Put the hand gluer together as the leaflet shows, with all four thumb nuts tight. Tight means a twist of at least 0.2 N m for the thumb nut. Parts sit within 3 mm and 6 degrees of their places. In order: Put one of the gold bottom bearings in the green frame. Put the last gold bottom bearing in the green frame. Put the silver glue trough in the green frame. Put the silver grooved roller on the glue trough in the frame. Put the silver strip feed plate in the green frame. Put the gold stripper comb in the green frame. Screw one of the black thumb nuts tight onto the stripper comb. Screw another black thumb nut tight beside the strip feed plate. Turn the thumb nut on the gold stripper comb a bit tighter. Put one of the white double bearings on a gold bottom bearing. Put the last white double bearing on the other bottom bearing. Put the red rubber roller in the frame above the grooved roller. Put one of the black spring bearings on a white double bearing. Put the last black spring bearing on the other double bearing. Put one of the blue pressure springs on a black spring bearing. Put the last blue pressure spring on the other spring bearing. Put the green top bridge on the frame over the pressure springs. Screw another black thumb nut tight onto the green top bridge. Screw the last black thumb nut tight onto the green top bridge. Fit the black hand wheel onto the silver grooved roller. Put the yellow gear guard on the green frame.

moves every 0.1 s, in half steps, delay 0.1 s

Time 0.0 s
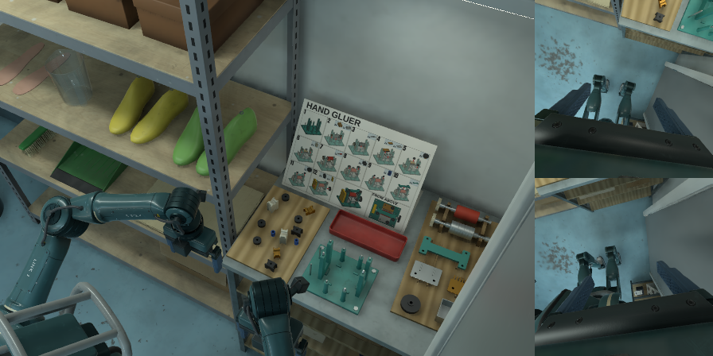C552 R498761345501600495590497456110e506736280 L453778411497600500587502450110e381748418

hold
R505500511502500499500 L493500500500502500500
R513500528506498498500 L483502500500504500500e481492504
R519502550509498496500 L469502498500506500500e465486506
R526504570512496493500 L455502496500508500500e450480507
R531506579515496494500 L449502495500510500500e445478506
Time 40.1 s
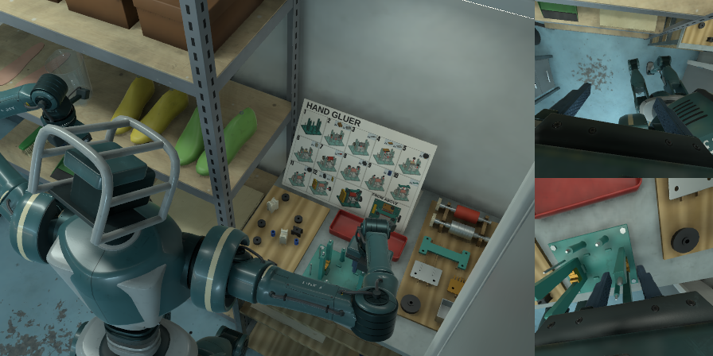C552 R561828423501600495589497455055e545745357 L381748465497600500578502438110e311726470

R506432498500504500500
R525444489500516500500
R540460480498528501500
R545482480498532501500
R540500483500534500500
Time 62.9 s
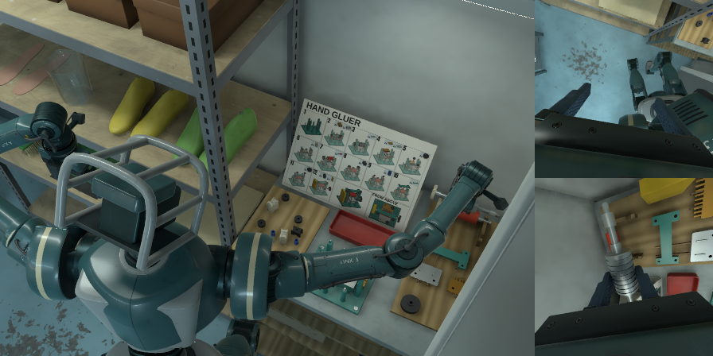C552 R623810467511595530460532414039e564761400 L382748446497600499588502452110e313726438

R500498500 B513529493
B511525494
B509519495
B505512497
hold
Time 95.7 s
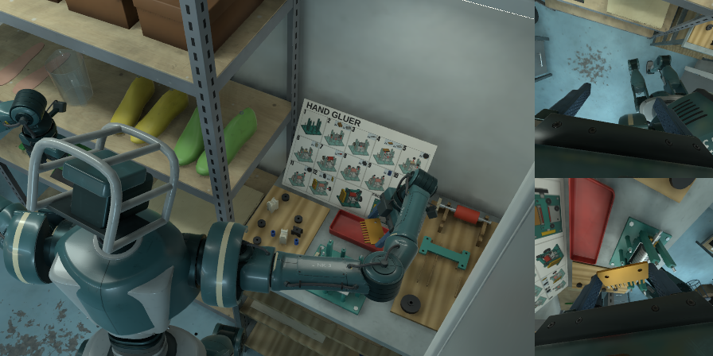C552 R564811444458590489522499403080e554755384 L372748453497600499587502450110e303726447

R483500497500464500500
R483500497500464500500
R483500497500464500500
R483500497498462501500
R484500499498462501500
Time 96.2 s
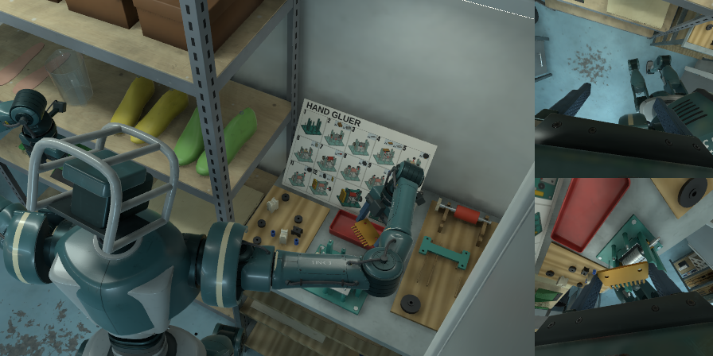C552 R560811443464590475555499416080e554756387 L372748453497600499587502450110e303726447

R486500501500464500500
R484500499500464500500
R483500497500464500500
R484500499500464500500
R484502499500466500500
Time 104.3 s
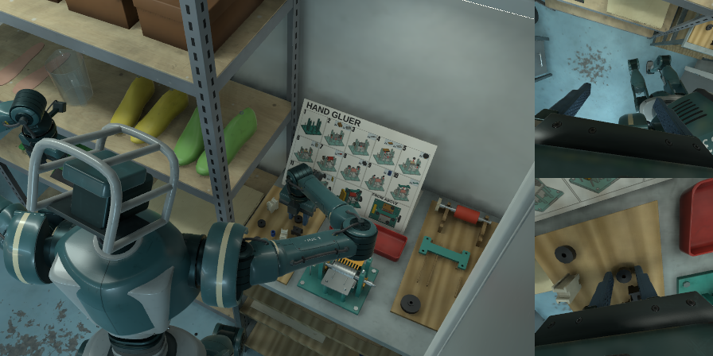C552 R518850480501600495588497453038e547773418 L372748453497600499587502450110e303726447

hold
R500498500500500500495
hold
R500500500500500500495
hold
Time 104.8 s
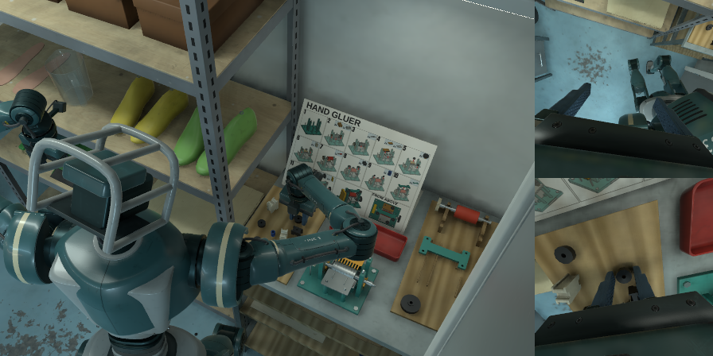C552 R518850480501600495588497453028e547773418 L372748453497600499587502450110e303726447

R500500500500500500495
hold
R500500500500500500495
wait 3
R500484500
R502466499
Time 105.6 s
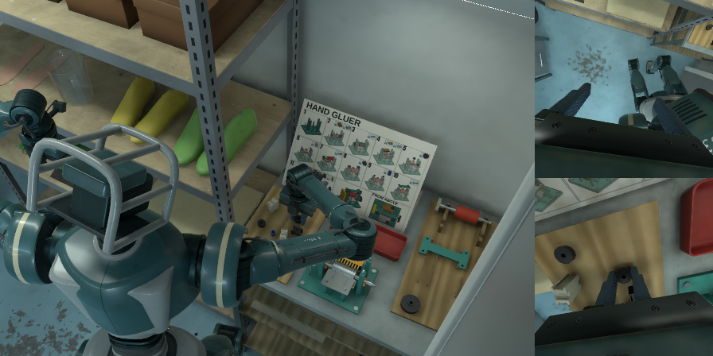C552 R518849480501600495588497453025e547773418 L372748453497600499587502450110e303726447

R509452491500502500500
R519450479500504500500
R530450470500506500500
R538454464500508500500
R545456460500508500500
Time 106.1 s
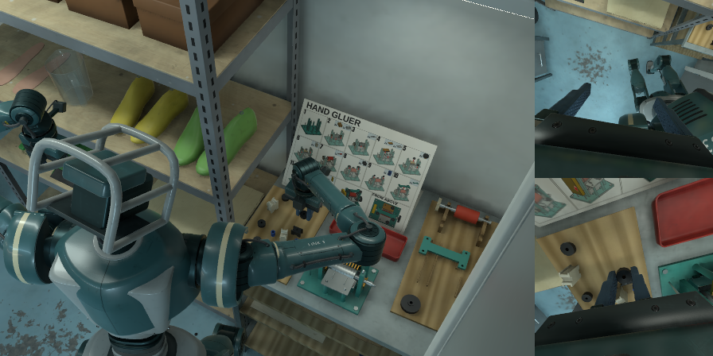C552 R524835474501600496586497449025e551767409 L372748453497600499587502450110e303726447

R546458459500508500500
R545466457498506501500
R547474456498504501500
R550484453
R552492449
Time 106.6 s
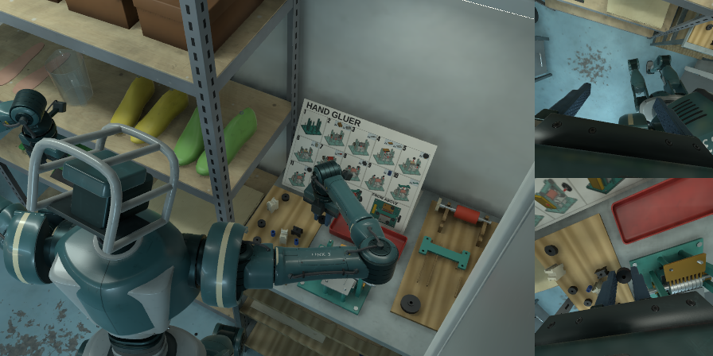C552 R537827462500600496583497445025e554759393 L372748453497600499587502450110e303726447

R554496448
R552496449
R552496449
R553496451
R552500452
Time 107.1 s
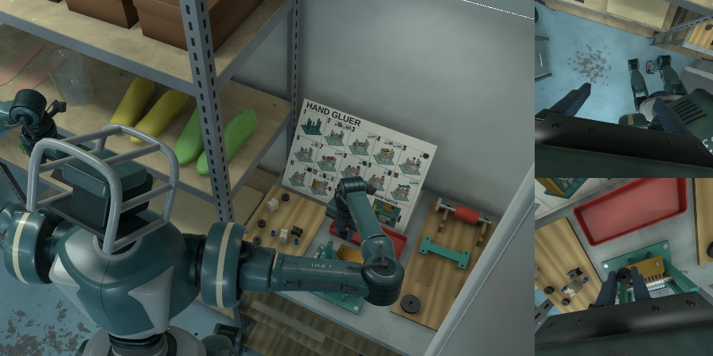C552 R551826448500600495583497445025e553753378 L372748453497600499587502450110e303726447

R549504452
R539506459
R530508470
R515512487
R504514495
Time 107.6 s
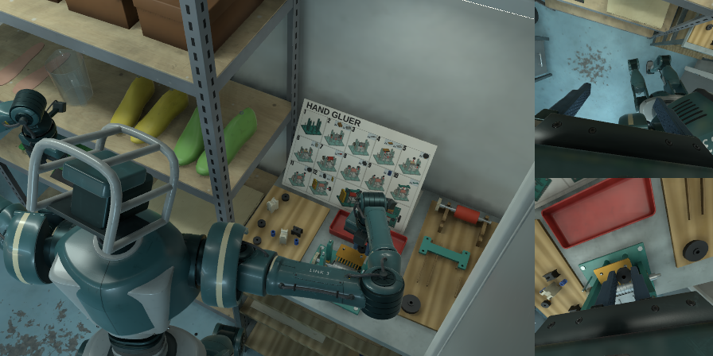C552 R561828439500600495583497445025e551749371 L372748453497600499587502450110e303726447

R500514500
R500512500
R499508498
hold
hold
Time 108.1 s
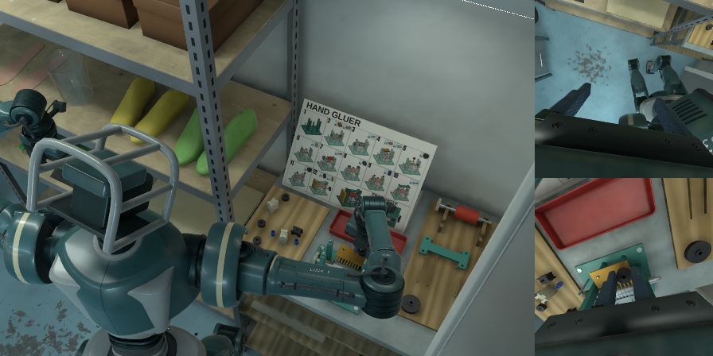C552 R560830438500600495583497445025e551749372 L372748453497600499587502450110e303726447

hold
R501500502
R501502502500502500500
R498504501
hold
R500502500500500497500
hold
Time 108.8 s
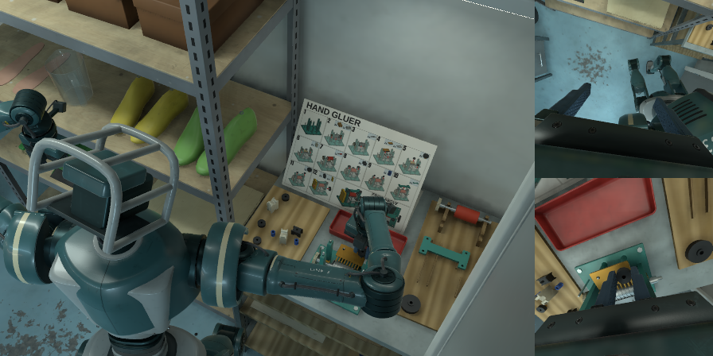C552 R560831439501600495583497444025e551750372 L372748453497600499587502450110e303726447

R500502500500500500500
R498504501
R500504500
R500504500
R500504500
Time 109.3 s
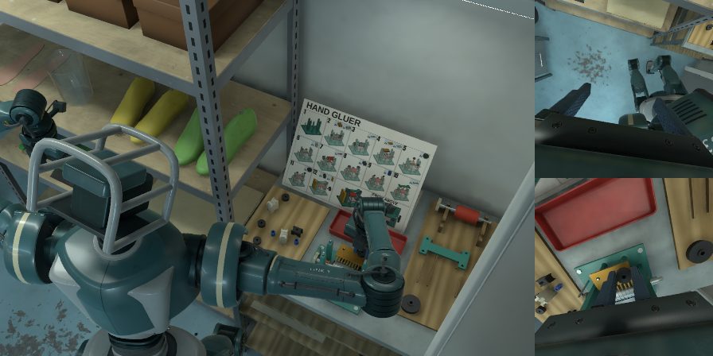C552 R560832439501600495583497444025e552750372 L372748453497600499587502450110e303726447

R500504500
R500504500
R500504500
hold
R500502500
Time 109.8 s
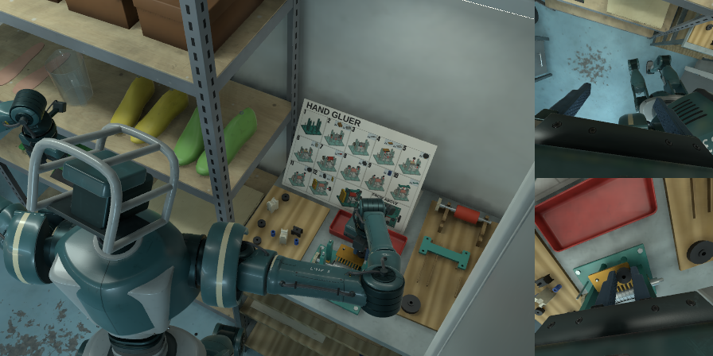C552 R560833439501600495583497444025e552750373 L372748453497600499587502450110e303726447

R501502502
R501504502
hold
R500500500
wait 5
R501500502
hold
hold
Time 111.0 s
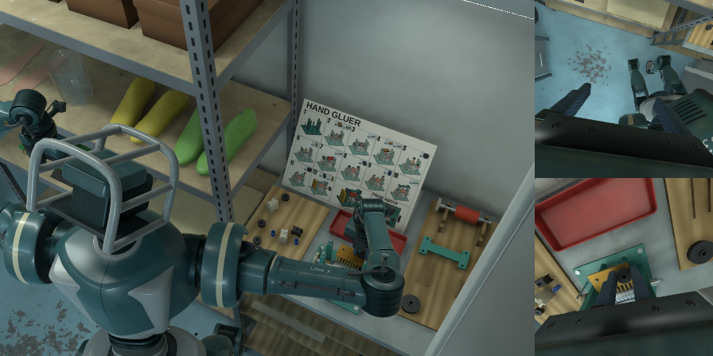C552 R560833439501600495583497444025e552750373 L372748453497600499587502450110e303726447

hold
hold
hold
R500500500
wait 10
R500500500500506500500
R500500500500518500500
R500500500500528500500
R500500500500530500500
R500500500500530500500
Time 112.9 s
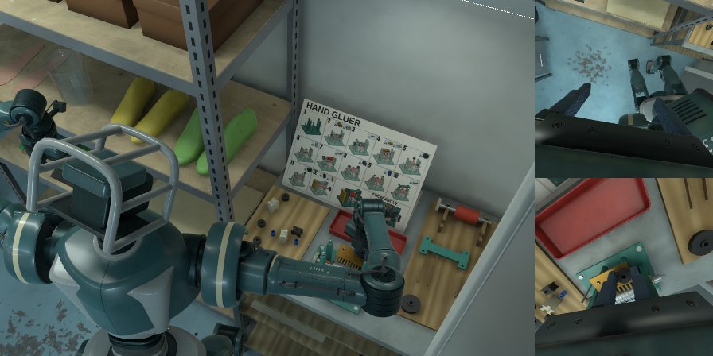C552 R560833438500600495572497431025e552750373 L372748453497600499587502450110e303726447

R500500500500532500500
R500500500500532500500
R500500500500530500500
R500500500500530500500
R500500500500530500500
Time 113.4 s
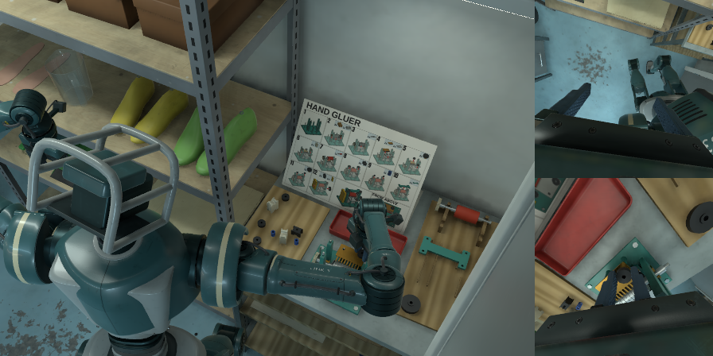C552 R559833438499600495549497413025e552750373 L372748453497600499587502450110e303726447

R500500500502530499500
R500500500502530499500
R500500500500530500500
R500500500500530500500
R500500500500532500500
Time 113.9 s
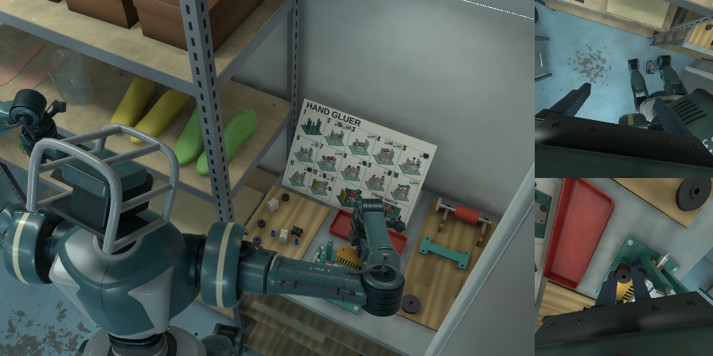C552 R558833438498600496522497402025e552749373 L372748453497600499587502450110e303726447

R500500500501530502500
R500500500501530502500
R500500500500530500500
R500500500500524500500
R500500500500512500500
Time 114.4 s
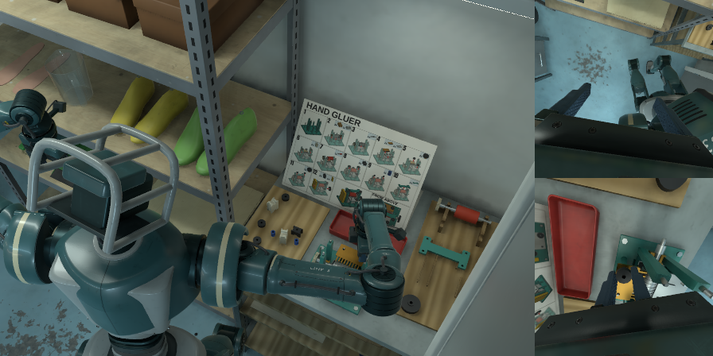C552 R557833439497600497495497400025e552749373 L372748453497600499587502450110e303726447

hold
hold
R500500500500504500500
R500500500500530500500
R500500500500560500500
R500500500500576500500
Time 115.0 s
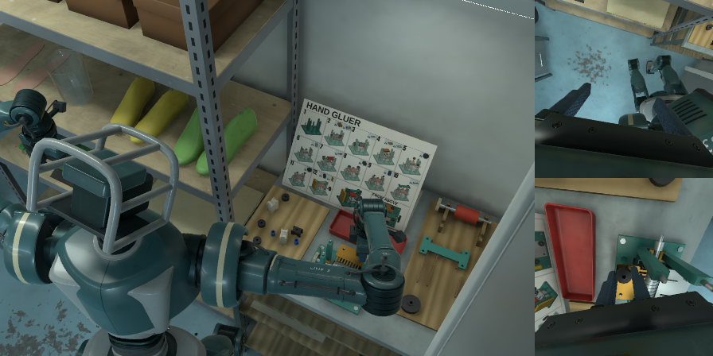C552 R556833439496600498478497403025e552749373 L372748453497600499587502450110e303726447

R500500500502578499500
R500500500502578499500
R500500500500580500500
R500500500500580500500
R500500500500578500500
